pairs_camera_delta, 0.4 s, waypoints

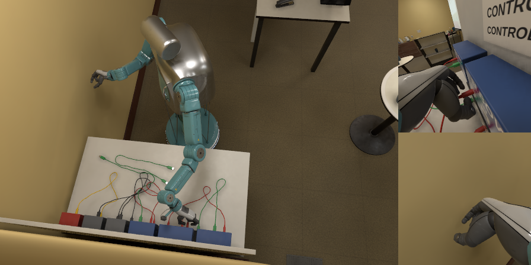R -654 -302 1875, -66 64 39, -54 -77 34, 17, tips 15 25 125, 15 70 125, 6 43 74. L -57 478 1562, 0 77 64, -100 -6 7, 13, tips 17 -27 106, 17 -67 108, 6 -43 74. Base. Camera 1781, -4 -38 -92

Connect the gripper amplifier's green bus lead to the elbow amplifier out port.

R: position x=+0 y=+0 z=+0 grip=-1 thumb thumb_x=-1 thumb_y=+0 thumb_z=-1 index index_x=+0 index_y=+0 index_z=+0 middle middle_x=+0 middle_y=+0 middle_z=+0 | L: position x=-13 y=-78 z=+6 rotation rx=-0.6 ry=+3.3 rz=+9.0 grip=+1 thumb thumb_x=-1 thumb_y=+1 thumb_z=+0 index index_x=+0 index_y=+0 index_z=+0 middle middle_x=+0 middle_y=+0 middle_z=-1 | base forward=+0 left=+0 turn_left=+0.0
